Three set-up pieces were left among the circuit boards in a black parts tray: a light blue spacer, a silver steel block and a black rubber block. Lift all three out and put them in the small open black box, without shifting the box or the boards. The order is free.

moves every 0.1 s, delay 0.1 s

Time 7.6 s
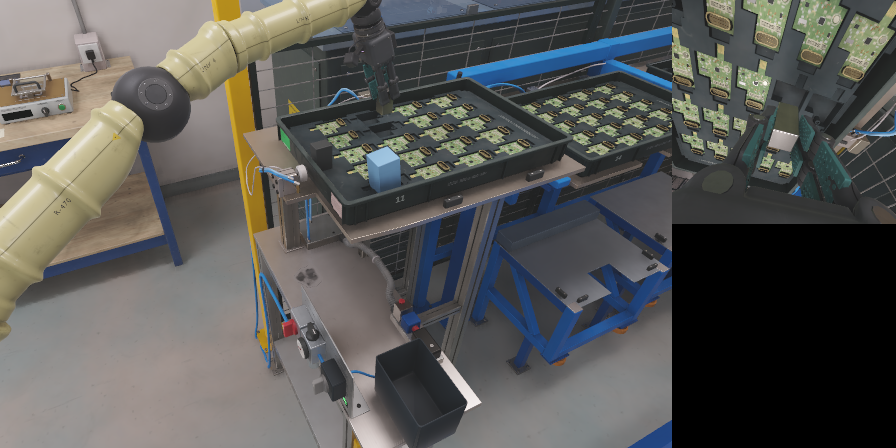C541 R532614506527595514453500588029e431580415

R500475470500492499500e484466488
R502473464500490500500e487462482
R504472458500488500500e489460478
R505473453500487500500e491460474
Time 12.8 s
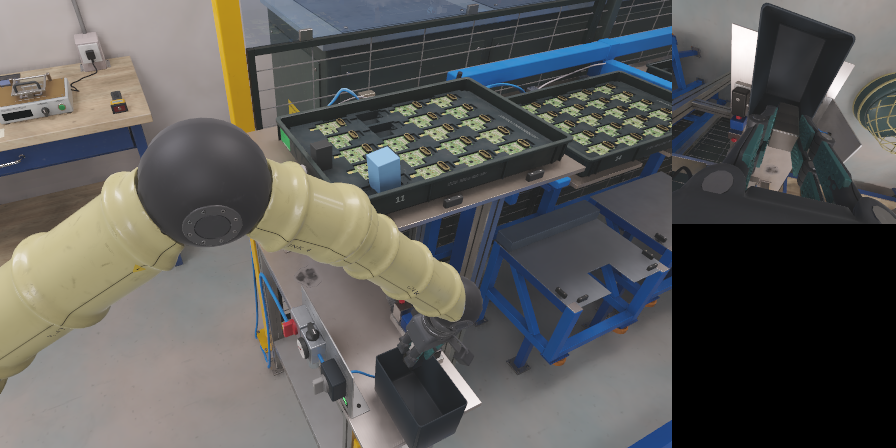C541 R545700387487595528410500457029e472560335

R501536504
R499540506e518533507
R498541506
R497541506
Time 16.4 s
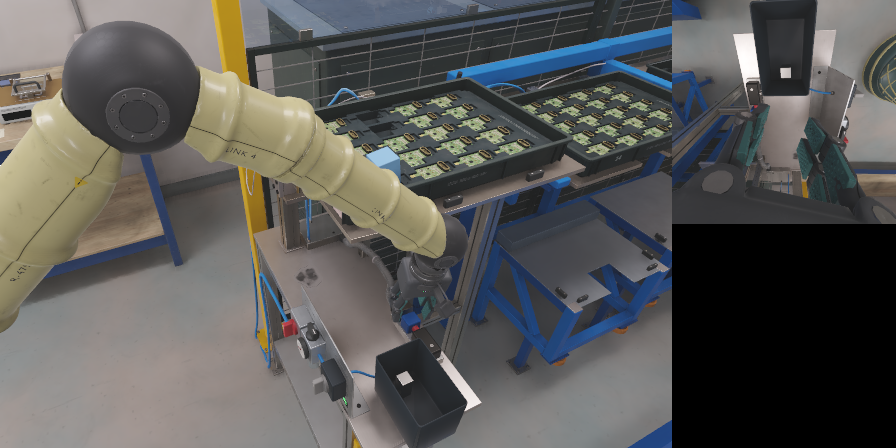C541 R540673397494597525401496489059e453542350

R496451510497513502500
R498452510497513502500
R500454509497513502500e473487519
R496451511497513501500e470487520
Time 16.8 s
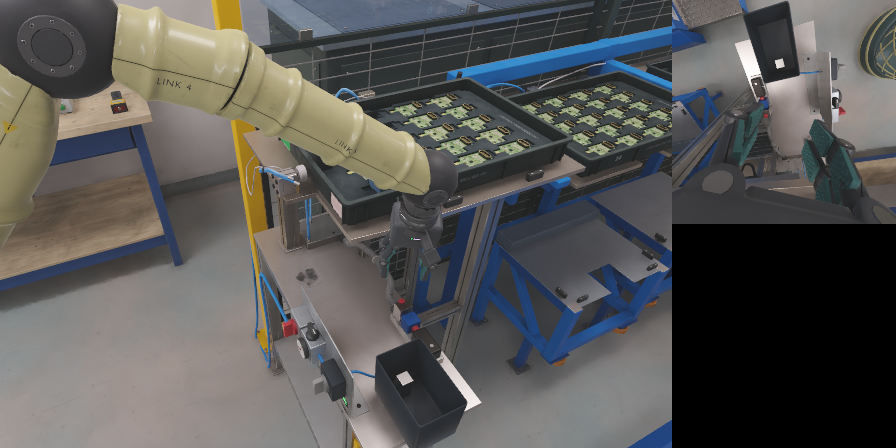C541 R537651403497598521401495509062e440535357

R491447513497513501500e469488519
R486446516497514501500
R485448518496515501500
R485453521496516501500
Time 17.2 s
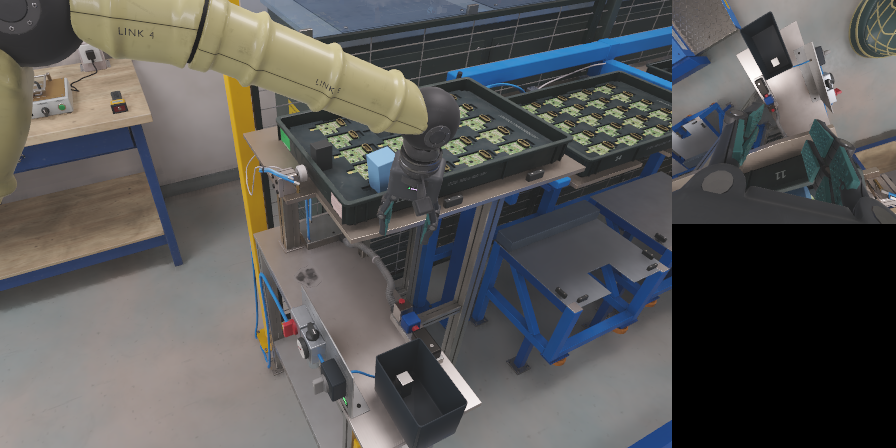C541 R535629407499598517405493530062e426529366

R487459523496516501500e475500526
R486467526497515501500e474502527
R481471532497514501500e475504526
R473477540497513501500e475507528
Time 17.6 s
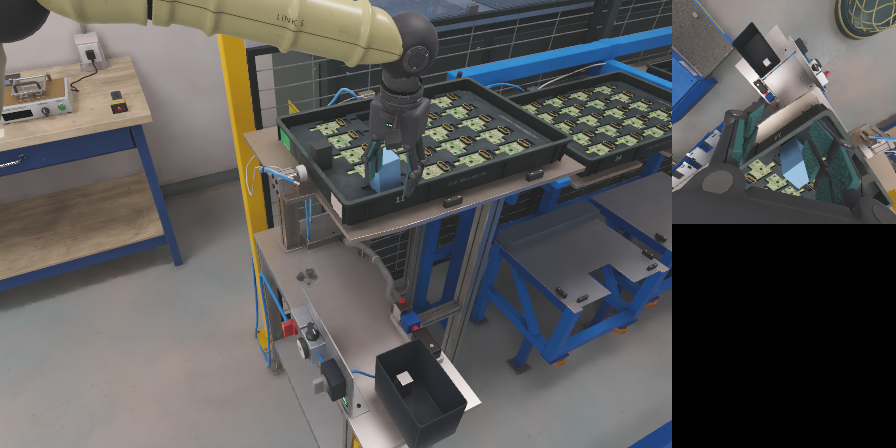C541 R528611417501599512415495552062e415528376

R469485544497513501500e475509531
R470497545498513501500e476512531
R472506544498512501500e478514530
R472511543497512501500e480516530
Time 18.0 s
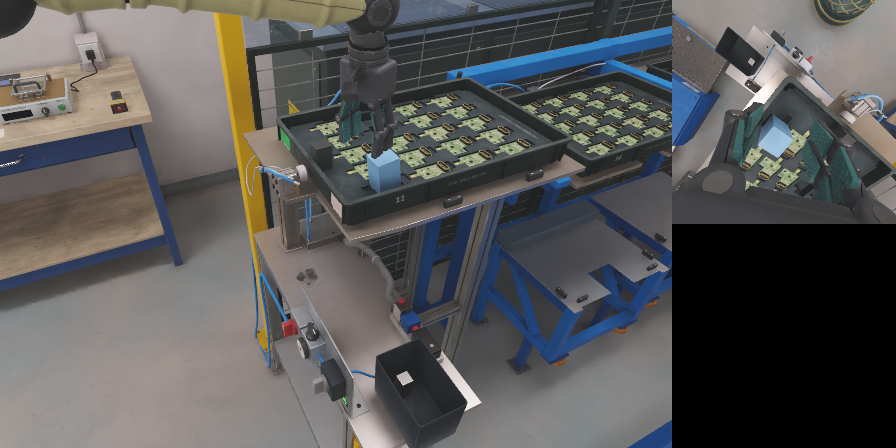C541 R516604435502600507427496568062e404532389

R472511543497514501500e481518530
R473512540498513501500e483518528
R476513535498511501500e486517524
R481512529498509501500e489514519
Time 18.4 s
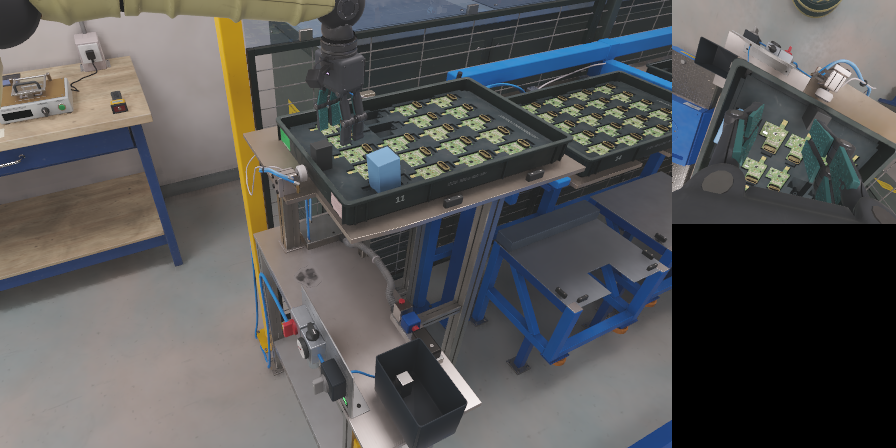C541 R504609454501600503442499581062e395540402

R485509523499507501500e492512514
R488506517500505501500
R491504511500504500500
R495502506
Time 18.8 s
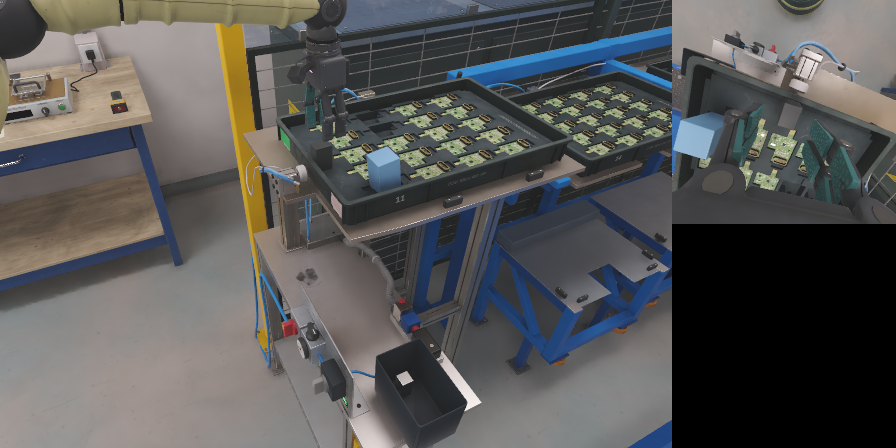C541 R497613464500600500451500587062e391545409

hold
hold
hold
hold
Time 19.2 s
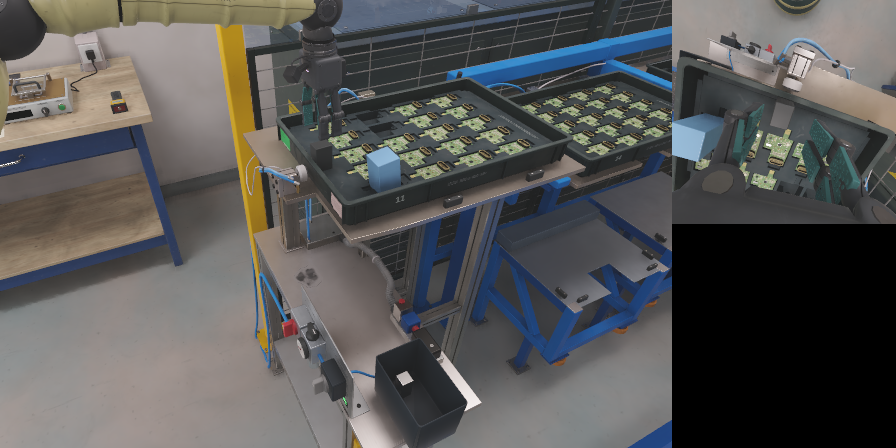C541 R496614466500600500453500588062e390546410

hold
R500500499
R502500498
R502500498
hold
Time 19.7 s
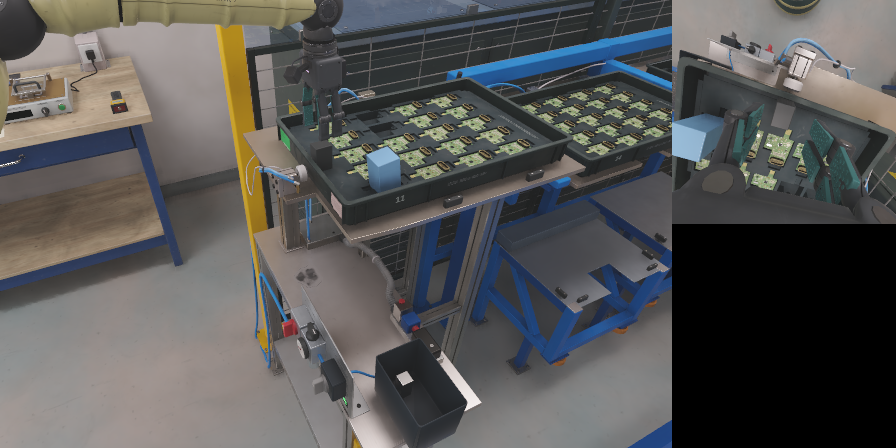C541 R497614465500600500453500588062e391546409

hold
hold
R500507499
R501515499500499500500
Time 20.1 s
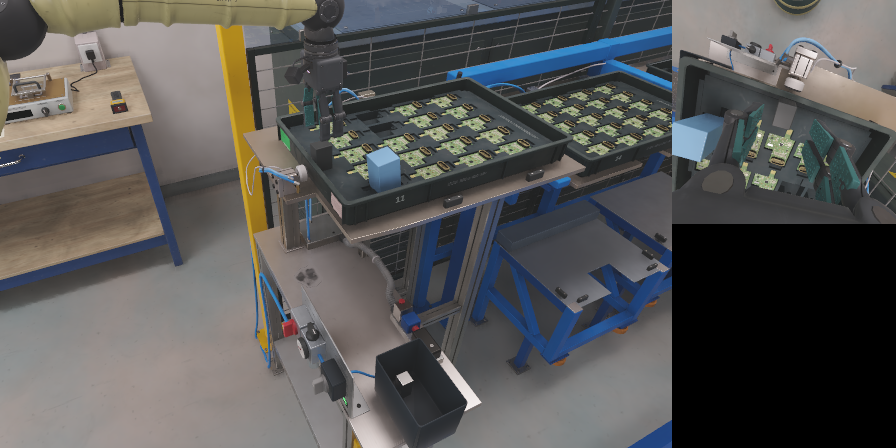C541 R497614465500600500453500588062e391546409

R501520499
R501521500500499500500
R499519499
R499514500e499505505
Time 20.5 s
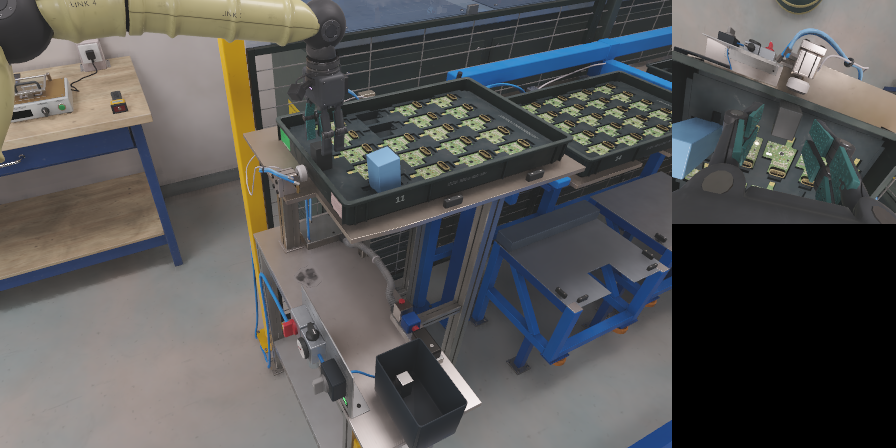C541 R497623465500600500451500587062e392547410

R499510500e499505505
R499508500
R499505500
hold
